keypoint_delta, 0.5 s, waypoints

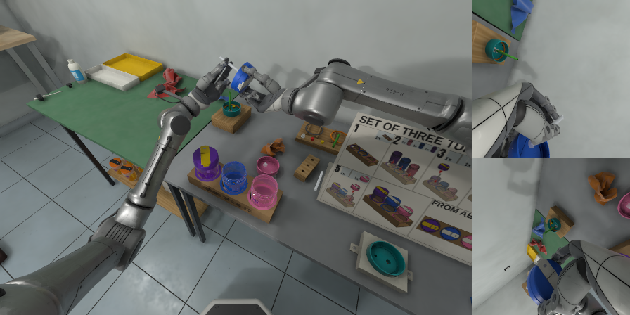R 25 287 552, -80 -35 49, -11 88 45, 77, tips 11 5 134, 26 98 136, 7 98 135, -11 46 60. L -31 267 601, 66 -72 19, -28 -47 -84, 7, tips 17 -38 134, 26 -61 136, 8 -61 137, -11 -46 60. Base. Camera 607, 0 75 66, 100 0 0

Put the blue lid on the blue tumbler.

R500500500498513507502487493t501524498i499489500m500487498r500501500 L495504499493487477508513523t497515500i499485500m499484498r500502508 B500500500
